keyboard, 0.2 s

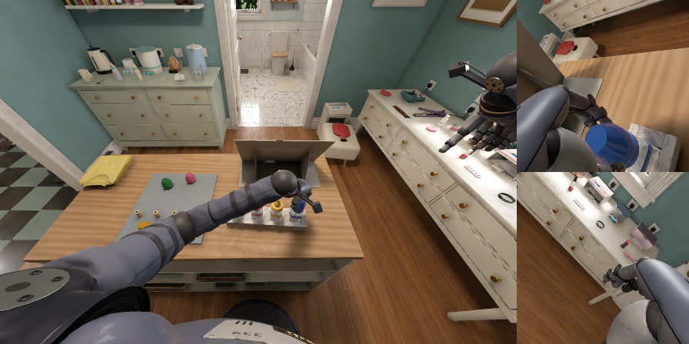R 556 300 371, 0 100 0, 97 0 23, 96, tips 15 -12 123, 21 106 124, 4 106 125, -13 107 122, -28 104 102. L 153 559 354, 0 100 1, -72 0 -70, 40, tips 17 -18 124, 24 -73 125, 6 -71 125, -10 -43 56, -22 -42 51. Base. Camera 705, 0 74 67, 100 0 0

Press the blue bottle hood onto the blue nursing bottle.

L> a1 f1 x15
